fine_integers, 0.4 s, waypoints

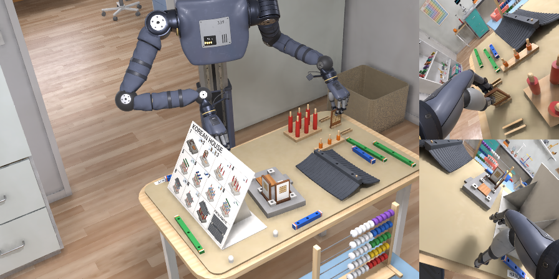R 333 -45 102, 0 0 -100, 96 29 0, 96, tips 15 -12 123, 21 106 124, 4 106 125, -13 107 122, -28 104 102. L 188 507 89, 0 0 -100, -93 -37 0, 3, tips 15 -39 125, 24 -57 126, 7 -56 126, -10 -40 64, -21 -39 57. Base. Camera 2047 -252 1263, -83 8 -55, 15 98 -9
33267,-4543,10185,18647,25262,-44,9600,1498,-1200,12308,2110,10567,12423,398,10621,12529,-1252,10671,12162,-2813,10438,10222,18797,50730,8883,-26017,17607,-47,309,1510,-3864,12481,2384,-5701,12567,667,-5644,12602,-1012,-4012,6352,-2108,-3935,5715,0,0,0

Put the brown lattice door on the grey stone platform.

33270,-4541,10185,18647,25262,-46,9600,1493,-1193,12310,2112,10562,12425,393,10616,12531,-1256,10666,12164,-2816,10434,10224,19000,50723,13122,-25831,17888,-48,0,1691,-5619,11852,2183,-4900,12277,572,-4640,12100,-1011,-4015,6014,-2076,-3955,5430,0,6,4
